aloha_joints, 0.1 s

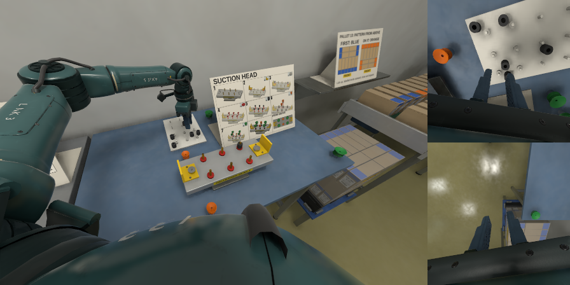R joints 120 73 -92 100 -76 115 -110, 391 -401 1162, 0 0 -100, 64 77 0, 29. L joints 95 39 -105 75 -83 80 134, 556 255 946, -1 0 -100, 99 16 -1, 26. Torso joints 410. Base. Head 15 46. Camera 107 21 1339, 67 18 -72, 26 -97 0
[1.660, 0.679, -1.825, 1.306, -1.442, 1.401, 2.336, 0.24, 2.094, 1.269, -1.602, 1.739, -1.321, 2.003, -1.926, 0.26, 0.410, 0.000, 0.000, 0.000, 0.262, 0.803]

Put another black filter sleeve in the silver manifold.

[1.621, 0.642, -1.832, 1.229, -1.452, 1.363, 2.439, 0.24, 2.094, 1.269, -1.602, 1.738, -1.321, 2.003, -1.926, 0.26, 0.410, 0.000, 0.000, 0.000, 0.262, 0.803]
